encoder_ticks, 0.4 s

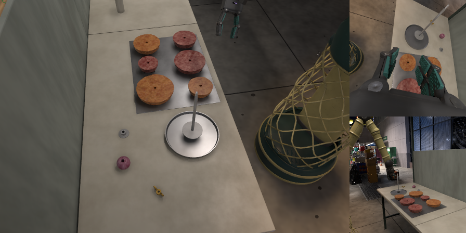R joints 154 15 -26 131 -99 39 13, 592 -351 317, 45 46 -76, 84 -50 19, 54. Torso joints 713. Base. Camera 1226 327 966, -28 -50 -82, -87 49 0
3801,2214,1753,3542,920,2488,2196,54,713,0,0,2048

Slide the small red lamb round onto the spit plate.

3731,2261,1761,3489,1141,2408,1892,54,713,0,0,2048
